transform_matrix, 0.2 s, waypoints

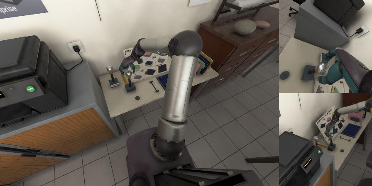R 593 78 210, 1 -1 -100, 19 98 -1, 65, tips 15 7 124, 24 86 125, 6 87 125, -10 40 66, -22 39 59. Camera 12 136 777, 55 -14 -82, -24 -97 0
matrix: -0.982 0.189 0.005 0.593 0.189 0.982 -0.014 0.078 -0.008 -0.013 -1.000 0.210; gripper: 0.065; thumb: 0.015 0.007 0.124; index: 0.024 0.086 0.125; middle: 0.006 0.087 0.125; ring: -0.010 0.040 0.066; little: -0.022 0.039 0.059

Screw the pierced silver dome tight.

matrix: -0.970 -0.243 0.001 0.593 -0.243 0.970 -0.001 0.075 -0.001 -0.001 -1.000 0.211; thumb: 0.015 0.007 0.125; index: 0.024 0.087 0.126; middle: 0.006 0.087 0.126; ring: -0.010 0.041 0.065
